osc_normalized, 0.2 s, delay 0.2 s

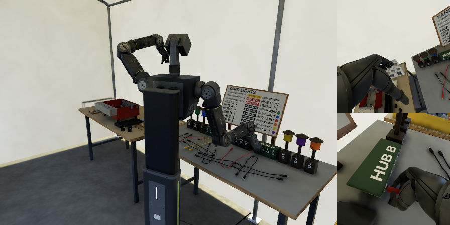R 473 -445 860, 51 9 -85, -43 -84 -34, 3, tips 10 27 90, 16 45 93, 6 38 53, -8 36 47, -18 35 42. L 479 306 1446, 0 0 -100, -100 0 0, 81, tips 13 10 103, 18 -89 104, 3 -90 105, -11 -90 102, -24 -88 86. Base. Camera -1125 -606 1570, 84 46 -28, 48 -88 0

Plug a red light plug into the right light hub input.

[0.010, -0.007, 0.000, 0.000, 0.000, 0.000, 1.00, 0.000, 0.000, 0.000, 0.000, 0.000, 0.000, 0.000, 0.000, 0.000, 0.000, 0.000, 0.000, 0.000, 0.000, 0.000, 0.000, 0.000, 0.000, 0.000, 0.000, 0.000, -1.00, 0.000, 0.000, 0.000, 0.000, 0.000, 0.000, 0.000, 0.000, 0.000, 0.000, 0.000, 0.000, 0.000, 0.000, 0.000, 0.000, 0.000, 0.000]
